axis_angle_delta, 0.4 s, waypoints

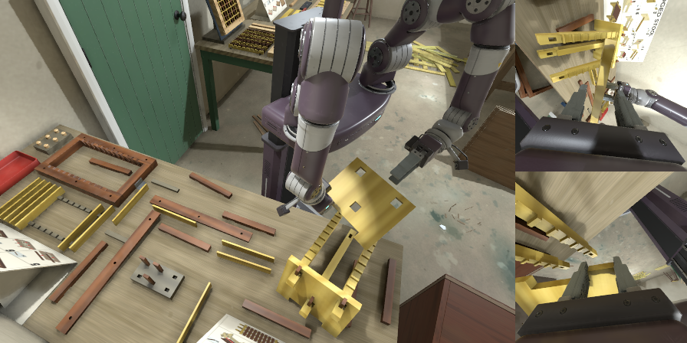R 209 -257 203, -2 54 -84, -99 9 8, 44. L 321 -96 296, -12 -84 -53, 2 -54 84, 51. Base. Camera 418 -701 845, -49 45 -75, 66 75 2

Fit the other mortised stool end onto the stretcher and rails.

right position: 0.0 0.0 0.0; rotation: 0.75 -0.66 0.00 1.0; gripper: 3.4
left position: -1.3 -5.6 -3.7; rotation: -0.98 0.16 0.07 0.7
base: 0.0 0.0 0.0
